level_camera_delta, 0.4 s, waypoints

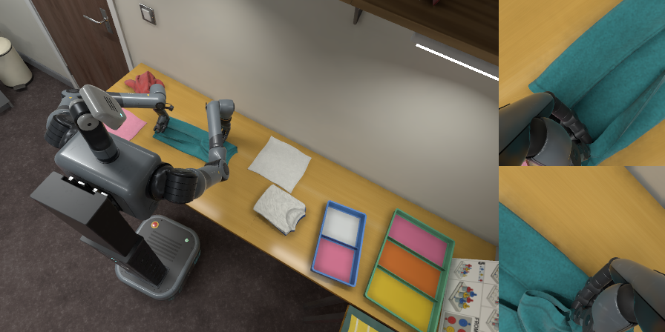R -34 1247 870, -29 71 -65, 29 71 65, 0, tips 17 46 121, 24 57 125, 6 56 125, -13 49 121. L -342 1263 918, -30 67 -68, -27 -74 -61, 0, tips 16 -45 121, 24 -57 124, 6 -56 124, -13 -51 121. Base. Camera 2115, 10 86 50, 99 -11 0

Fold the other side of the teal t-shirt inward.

R504496505506500497510t500485503i501503499m500505499r499512500 L504496504507500497512t501514502i501495500m500494500r499489500 B500500500
